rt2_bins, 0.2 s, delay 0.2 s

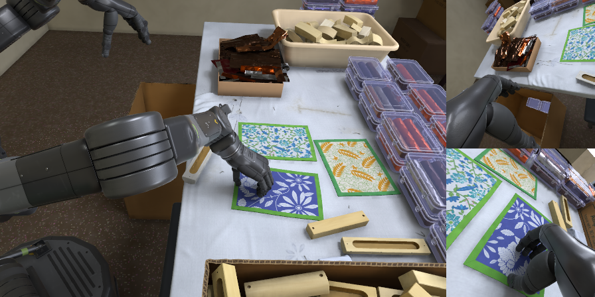R 586 -424 16, 2 1 -100, 61 -79 0, 41, tips 15 16 124, 21 72 126, 4 72 125, -12 72 122, -28 74 109. L 501 -50 291, 0 0 -100, -100 0 0, 96, tips 15 12 123, 21 -106 124, 4 -106 125, -13 -107 122, -28 -104 102. Camera 143 -732 636, 54 50 -68, 71 -71 4

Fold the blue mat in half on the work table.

0 128 128 128 128 128 128 207 128 129 128 128 125 128 128 126 128 128 125 128 128 125 128 128 128 128 128 128 128 0 128 128 128 128 128 128 128 128 128 128 128 128 128 128 128
